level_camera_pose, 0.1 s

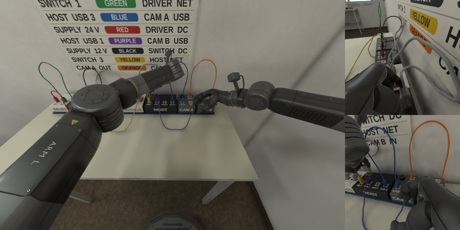R 121 338 402, -71 71 0, 1 1 100, 47, tips 15 16 124, 24 78 125, 7 78 125, -10 41 65, -22 39 59. L -115 346 574, -8 82 57, 100 5 8, 6, tips 15 -35 124, 15 -69 125, 7 -45 63, -10 -43 56, -22 -42 51. Base. Head 0 35. Camera 466, 0 70 71, 100 0 0
R530584351429571500501501600047t500500500i500500500m500500500r500500500l500500500 L471587394492582557600505508006t500500500i500500500m500500500r500500500l500500500 B500500500 E500500

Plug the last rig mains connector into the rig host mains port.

Rm500501500l500500499 L471587394492583556600508502000t502472487i505529489
